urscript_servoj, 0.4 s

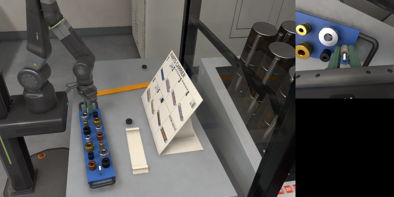R joints 15 21 126 0 33 -42, 295 -131 42, 0 0 -100, -45 89 0, 18. Torso joints 416. Base. Camera 370 -1166 824, 16 80 -58, 98 -18 2
servoj([0.2638, 0.3668, 2.2015, 0.0007, 0.5740, -0.7367])
rq_move(213)
set_torso([0.416])
set_base([0.000, 0.000, 0.0000])

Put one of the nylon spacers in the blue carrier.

servoj([0.2626, 0.3748, 2.2015, 0.0009, 0.5659, -0.7357])
rq_move(185)
